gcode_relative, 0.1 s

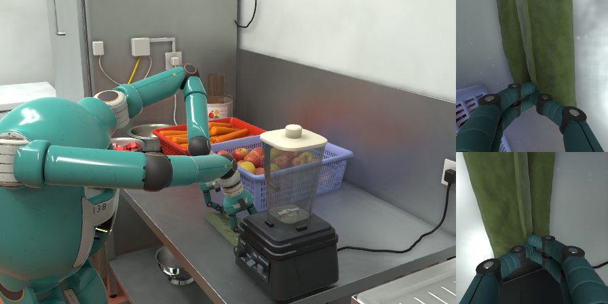R 497 217 42, 30 16 -94, 70 63 33, 0, tips 0 -5 146, 12 3 146, -12 2 146. L 370 355 41, 28 19 -94, -82 -47 -33, 0, tips 0 4 145, 12 -4 146, -12 -5 146. Camera 808 -1121 782, -26 91 -33, 96 28 1

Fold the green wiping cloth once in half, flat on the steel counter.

T1 G91 G1 X0.1 Y0.0 Z-0.4
T2 G91 G1 X0.0 Y0.0 Z-0.6 A0.0 B0.0 C0.0 S0.4
